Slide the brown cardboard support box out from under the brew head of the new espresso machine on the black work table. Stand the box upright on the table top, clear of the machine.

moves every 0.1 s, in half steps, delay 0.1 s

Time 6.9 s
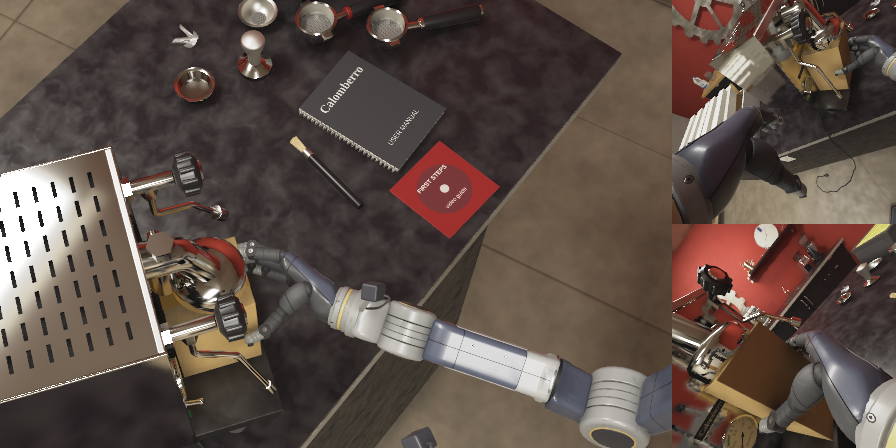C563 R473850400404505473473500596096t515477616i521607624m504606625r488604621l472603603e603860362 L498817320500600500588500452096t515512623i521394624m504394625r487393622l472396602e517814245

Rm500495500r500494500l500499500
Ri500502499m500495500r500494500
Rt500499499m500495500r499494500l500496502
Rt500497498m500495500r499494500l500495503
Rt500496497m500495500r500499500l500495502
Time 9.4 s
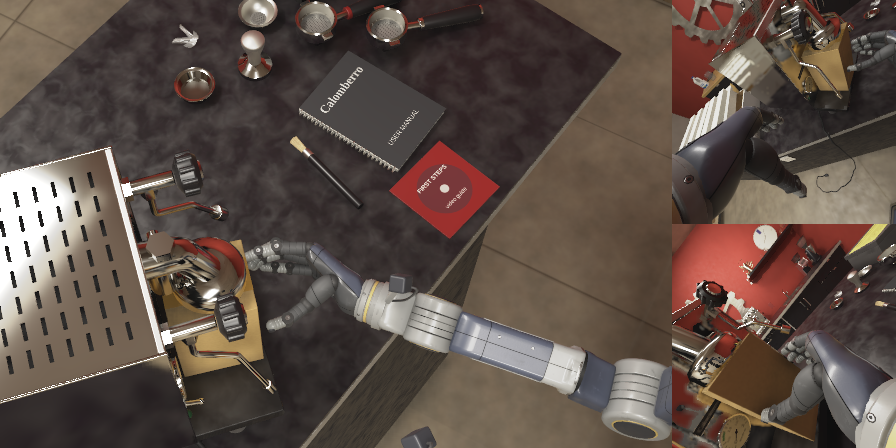C563 R482850403404505473473500596085t515487621i521590627m504585625r488590622l473591608e611864367 L498817320500600500588500452096t515512623i521394624m504394625r487393622l472396602e517814245

Rt500503501i500498500m500498500
Rt500503501i500498500m500498500r500499500
Rt500491498i500501499m500496501r500496500l500496500
Rt500492499m500496501
Rt500498501i500500499m500495500r500496500l500496500
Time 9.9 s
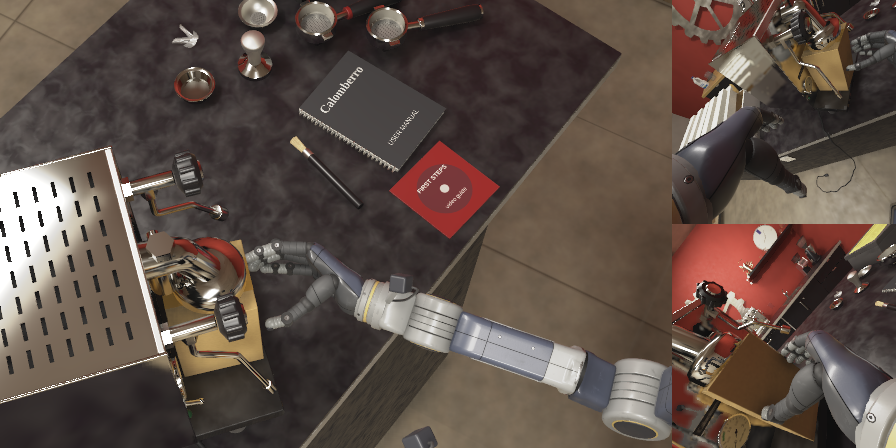C563 R482850403404505473473500596084t515486621i521589626m504581625r488587622l473587610e611864367 L498817320500600500588500452096t515512623i521394624m504394625r487393622l472396602e517814245

Ri500497500m500495500r500495500l500496500
Rt500506503m500495500l500495500
Rt500505502i500496500m500495500r500495500
Rm500495500r500495500l500496500
Rt500505501i500497500m500495500r500495500l500496500
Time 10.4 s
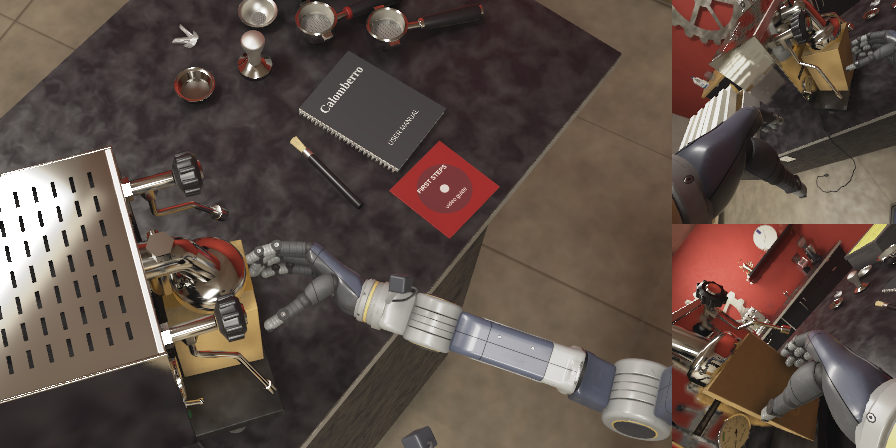C563 R482850403404505473473500596075t515489623i521586626m504573625r488580622l473580609e611864367 L498817320500600500588500452096t515512623i521394624m504394625r487393622l472396602e517814245

Rt500505501i500496500m500495500r500495500l500495500
Rt500506501i500496500m499495500r500494500l500496500
Rt500505500i500496500m499495500r500494499l500495500
Rt500504500i500495500m500495500r499494499l500495500
Rt500503500i501500500m500495500r499494500l500495500
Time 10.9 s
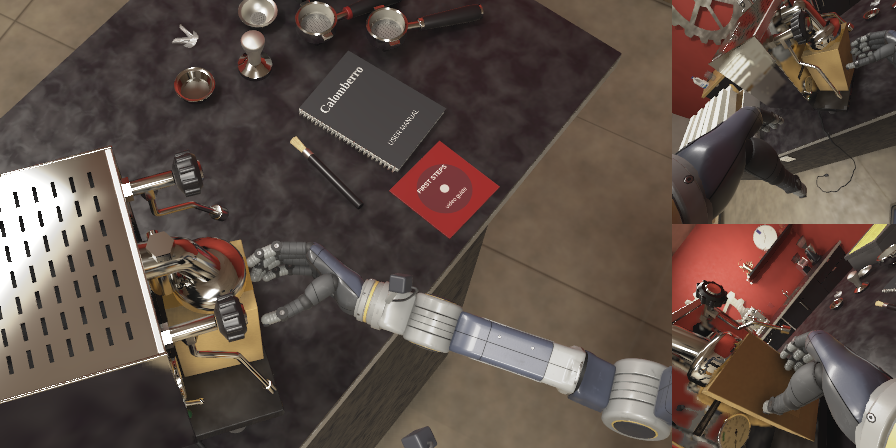C563 R482850403404505473473500596061t515497625i520581626m504566625r488572622l473573609e611864367 L498817320500600500588500452096t515512623i521394624m504394625r487393622l472396602e517814245

Rt500504500m500494500l500495500
Ri500503500m500495500r500495500l500495500
Rt500503500m500494500r500494500l500495500
Rt500503500m500494500r500494500l500495500
Rt500504500m500494500r500495500l500495500
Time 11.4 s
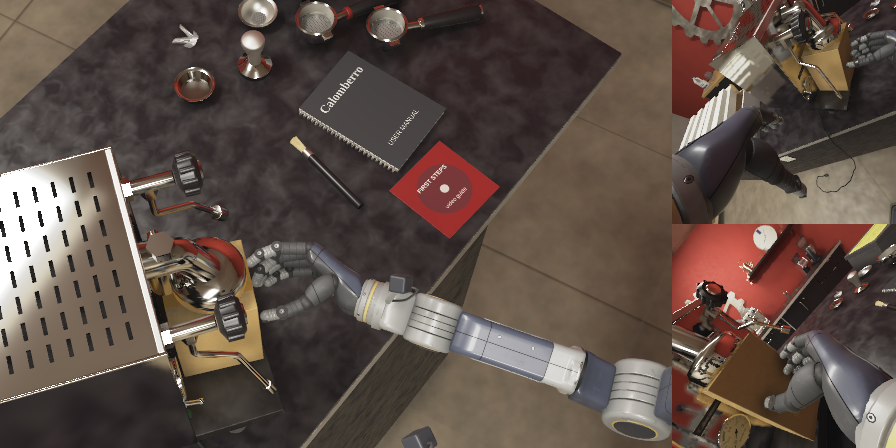C563 R482850403404505473473500596052t515502625i521581626m504557626r487563622l473566609e611864367 L498817320500600500588500452096t515512623i521394624m504394625r487393622l472396602e517814245

Rt500504500m500494500r500494500l500495500
Rt500505500r500494500l500495500
Rt500506500r500494500l500495500
Rt500506500r500494500l500495500
Rt500509500l500495500
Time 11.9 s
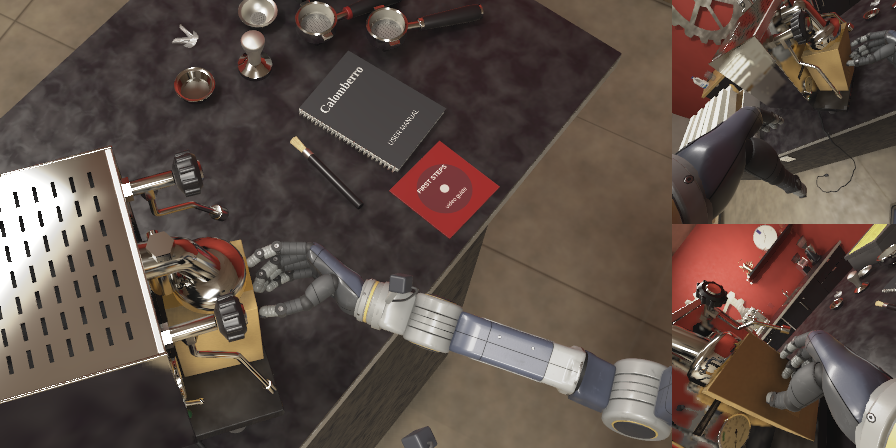C563 R482850403404505473473500596041t515509625i521581626m504550626r487555622l473558609e611864367 L498817320500600500588500452096t515512623i521394624m504394625r487393622l472396602e517814245

Rt500510500l500496500
Rt500510500
Rt500510500
Rt500509500
Rt500509500
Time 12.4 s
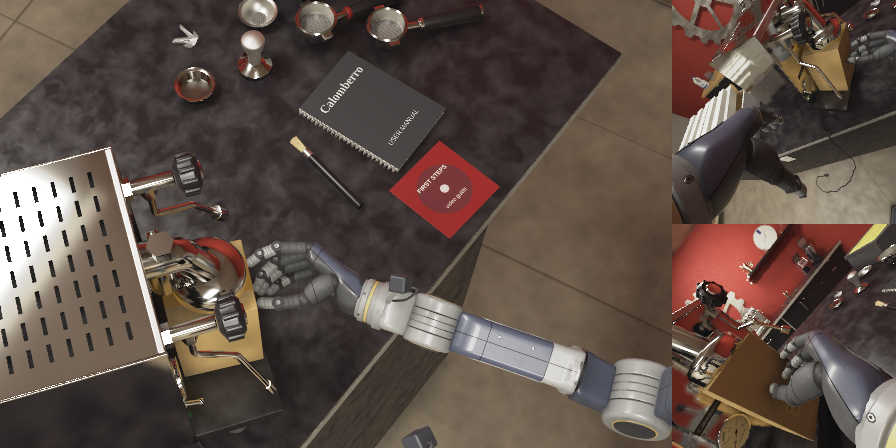C563 R482850403404505473473500596028t515523625i521581626m504550626r487551622l473553609e611864367 L498817320500600500588500452096t515512623i521394624m504394625r487393622l472396602e517814245

Rt499508500
Rt499508500
Rt500507500
Rt500507500
Rt500507500
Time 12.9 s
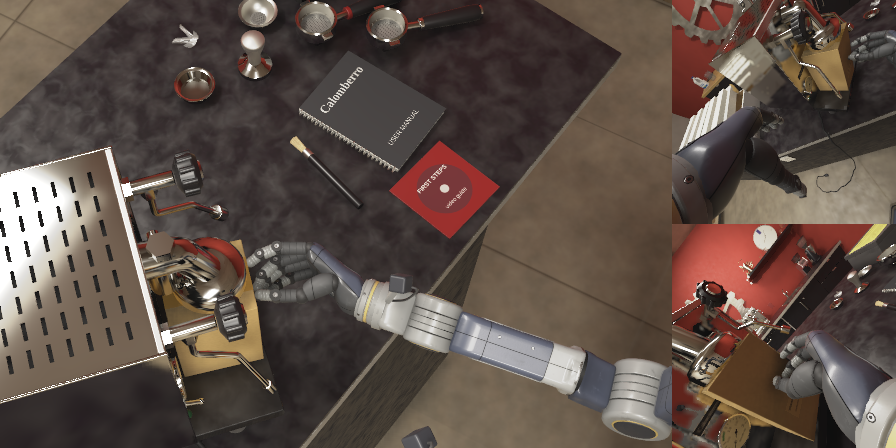C563 R482850403404505473473500596016t515535625i521581626m504550626r487551622l473553609e611864367 L498817320500600500588500452096t515512623i521394624m504394625r487393622l472396602e517814245

Rt500507500
Rt500505498i500497499m500499499r500508500l500508500
Rt501509496i500494499m500498498r500507500l500507500
Rt501512494i500491499m500496498
Rt501512495
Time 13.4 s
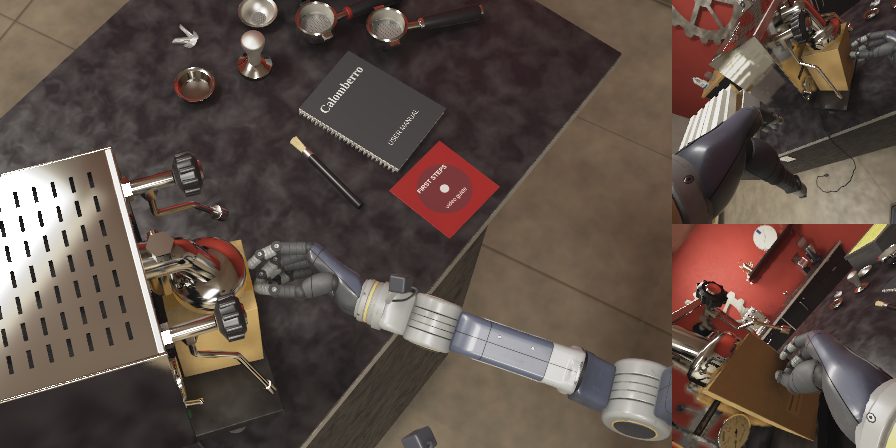C563 R482850403404505473473500596004t516545623i521577625m504550625r487557622l473560609e611864367 L498817320500600500588500452096t515512623i521394624m504394625r487393622l472396602e517814245

Rt499497503i500496501m500501501r500494500l500495500
Rt498493504i500497501
Ri500497501r501494500l500494500
Rt499490501i500488500m500509500r501504500l500501500
R511498496t499480501i500496500m500515501r501512500l499513500
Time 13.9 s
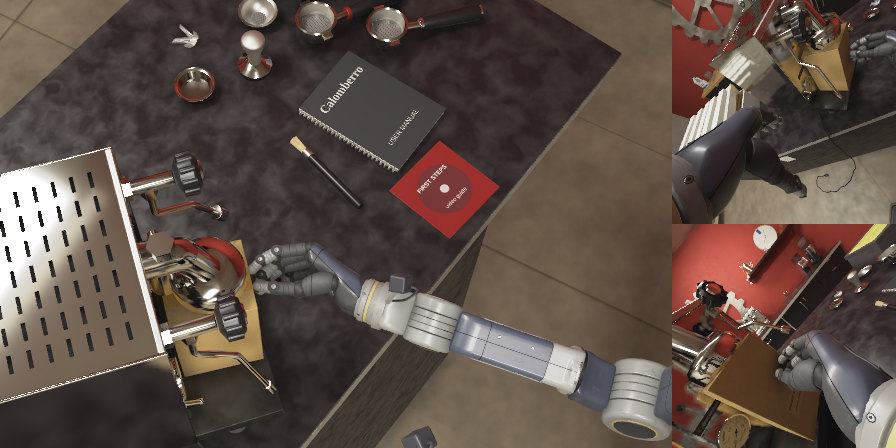C563 R482850403404505473473500596000t516546624i521570626m504550625r487552622l473555609e611864367 L498817320500600500588500452096t515512623i521394624m504394625r487393622l472396602e517814245

R518498491500502500500t499486501i500497500m500512501r500511500l499508500
R518498485500504500500t500489500i500502500m500510500r500509500l499510500
R517498481500506500500t500487500i500509500m500513500r500513500l499513500
R510498486t500480500i500518500m500516500r500520500l501518500
Rt500475500i500524500m500520501r500525500l500520500
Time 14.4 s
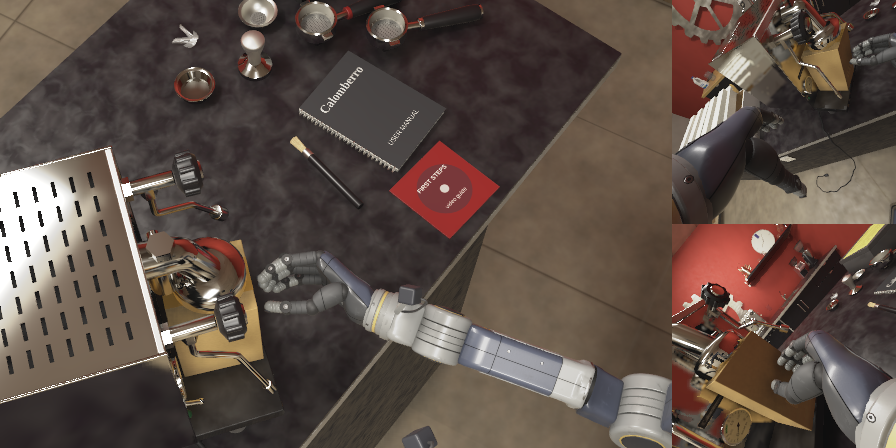C563 R486850400403505476476500597030t515524625i521570626m504570626r488570622l471572610e614865362 L498817320500600500588500452096t515512623i521394624m504394625r487393622l472396602e517814245

R503498501t500473499i500526499m500523500r500522500l499523496
Rt500474498i500521499m500525500r500522499l501520493
Rt500475493i500526492m500528494r500524494l500524486
Rt500477490i500523488m500529487r500529487l500522484
Rt500479487i500521486m501519488l498522482
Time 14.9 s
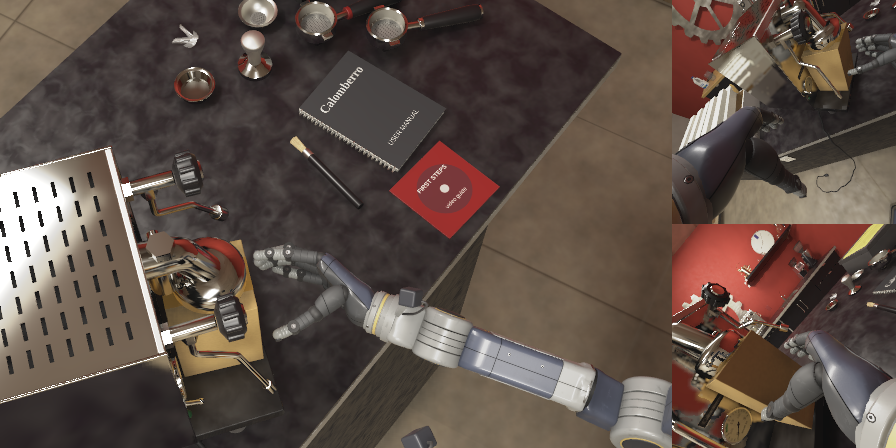C563 R486850400403505477476500597096t515485621i521609622m504608624r488608619l473605602e614865360 L498817320500600500588500452096t515512623i521394624m504394625r487393622l472396602e517814246

Rt498486490i500514490m501513491l498514487
Rt500493494m500508495r500507495
Rt500497497
Rt501500500i501500500m500502499r500502499
R492500496i500499500
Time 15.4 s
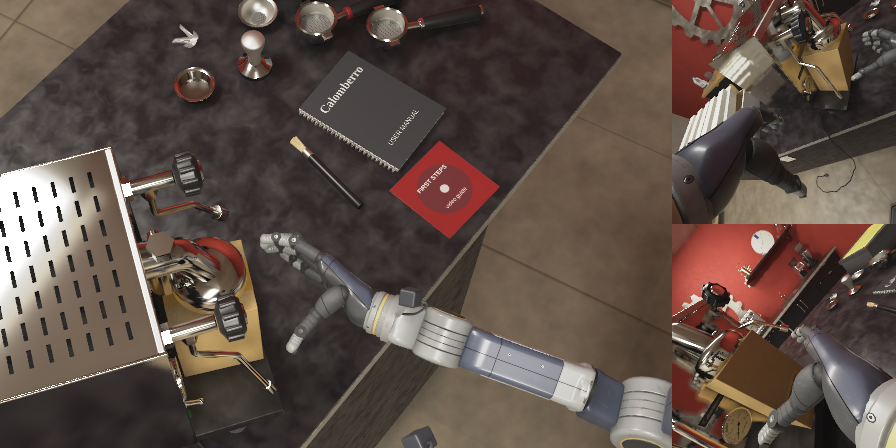C563 R486850400403505476476500597096t515467609i521626610m504627611r488628607l471621588e614865360 L498817320500600500588500452096t515512623i521394624m504394625r487393622l472396602e517814246

R478500493t500502502i500498502m500498502r500498502l500500499
R469498490t500503502i500498501m500499501
R464498489t500501501i500499501m500498501r500498502l500500501
R467498491t500501501
R476500492t500504503i500498501m500498501
